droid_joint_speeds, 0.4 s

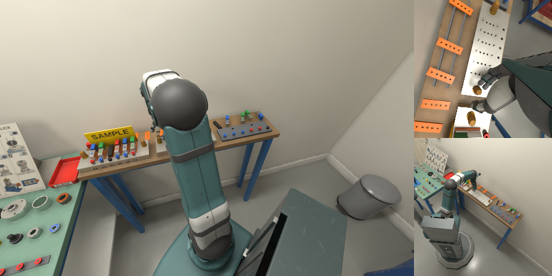R joints 26 15 100 64 130, 514 -200 89, 55 25 -80, -72 -33 -60, 38, tips 14 21 125, 24 73 125, 7 74 125. Torso joints 544. Base. Head -53 44. Camera -10 107 600, 43 -57 -69, -80 -60 0

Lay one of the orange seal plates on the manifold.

[0.00, -0.04, -0.05, 0.09, 0.00, 0.61, 0.000, 0.000, 0.000, 0.000, 0.000, 0.000, 0.000, 0.000, 0.000, 0.000, 0.000, 0.000, 0.000, 0.00, 0.00]
